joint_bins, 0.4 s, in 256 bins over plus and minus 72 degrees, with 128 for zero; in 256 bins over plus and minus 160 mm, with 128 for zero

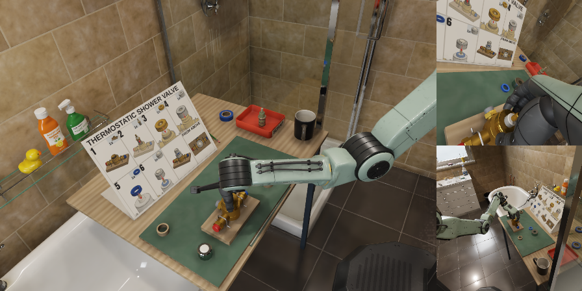R joints -39 40 65 -39 -110 92, 641 292 919, 1 0 -100, 42 -91 0, 41, tips 20 25 148, 31 85 150, 8 85 150, -14 52 67. Torso joints 669. Camera 341 872 1691, 37 -67 -65, -91 -41 -9

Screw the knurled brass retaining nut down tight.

128 128 127 128 128 129 96 126 113 131 129 136 129 128 136 130 128 128 128 128
